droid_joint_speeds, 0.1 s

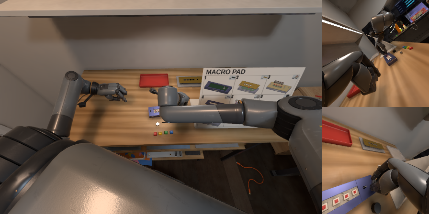R joints 76 20 -96 101 41 -92 128, 496 86 44, 0 0 -100, 92 -38 1, 8, tips 17 34 124, 25 59 125, 6 58 125, -13 40 65. L joints -13 31 29 107 102 -87 -71, 420 359 66, 25 -47 -85, -40 75 -53, 0, tips 23 -44 81, 23 -47 124, 6 -44 75, -13 -41 67. Torso joints 632. Head 22 56. Camera 116 27 595, 52 21 -83, 37 -93 0

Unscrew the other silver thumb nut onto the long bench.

[0.21, 0.44, -0.15, 0.43, -0.19, 0.65, -0.56, 1.00, 0.000, 0.000, 0.000, -0.010, -0.010, -0.007, 0.000, 0.000, 0.000, 0.000, 0.001, -0.016, -0.01, 0.04, 0.06, 0.11, 0.05, -0.02, 0.12, 1.00, 0.000, 0.000, 0.000, 0.000, 0.000, 0.000, 0.000, 0.000, 0.000, 0.000, 0.000, 0.000, -0.051, 0.00, 0.00]
